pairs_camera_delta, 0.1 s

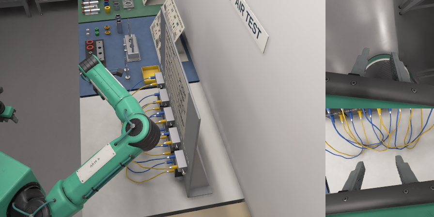R -204 -40 1330, 32 57 76, 19 74 -64, 59. L -745 57 1526, 4 43 90, 99 11 -10, 40. Base. Camera 1355, 0 -65 -76

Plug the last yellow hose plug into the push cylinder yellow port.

R: position x=-43 y=-11 z=-23 rotation rx=-0.6 ry=-1.9 rz=+1.6 grip=+7 | L: position x=+0 y=+0 z=+0 | base forward=+0 left=+0 turn_left=+0.0
